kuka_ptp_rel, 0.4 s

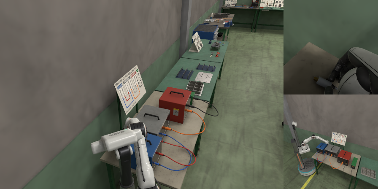R joints 18 51 77 22 59 -92, 701 -82 3, -25 6 -97, 77 62 -16, 5, tips 24 43 155, 26 77 157, 9 61 97, -14 57 87, -30 57 78. Torso joints 559. Base. Camera -497 316 1318, 75 -40 -52, -48 -88 -3

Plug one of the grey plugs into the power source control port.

PTP_REL {A1 -0.03, A2 -0.69, A3 -0.39, A4 -0.15, A5 0.21, A6 0.13}
GRIP(0.0)
SET_middle({middle_x 0.2, middle_y 0.2, middle_z -6.0})
SET_ring({ring_x -1.0, ring_y 1.6, ring_z -5.0})
SET_little({little_x -1.3, little_y 1.2, little_z -4.1})
